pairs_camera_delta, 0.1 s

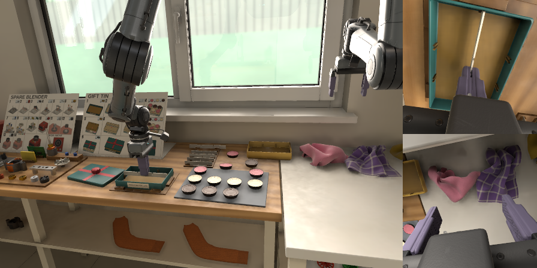R 514 -148 978, 10 87 48, 97 2 -23, 94. L -204 135 1001, 6 94 33, 23 -34 91, 1. Base. Camera 488, -6 -94 -33

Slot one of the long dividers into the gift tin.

R: position x=+0 y=+0 z=+0 | L: position x=+0 y=+6 z=+2 grip=-1 | base forward=+0 left=+0 turn_left=+0.0
